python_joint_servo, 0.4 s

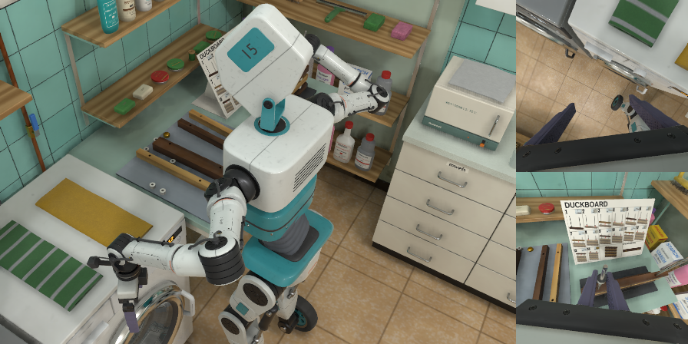R joints 134 116 -108 129 -110 84 28, 384 -522 1069, 61 -18 -77, -28 -96 0, 21. L joints 55 135 -79 130 100 -64 35, 149 517 947, 0 0 -100, 64 -77 -1, 128. Torso joints 389. Base. Camera -519 990 2254, 38 -60 -71, -82 -57 5
right.servo_j([2.342, 2.030, -1.890, 2.251, -1.926, 1.468, 0.484])
right.gripper.move(0.021)
left.servo_j([0.956, 2.363, -1.372, 2.273, 1.748, -1.114, 0.613])
left.gripper.move(0.128)
torso.move(0.389)
base.move(0.000, 0.000, 0.000)

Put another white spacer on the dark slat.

right.servo_j([2.260, 2.101, -1.999, 2.270, -2.034, 1.309, 0.487])
right.gripper.move(0.000)
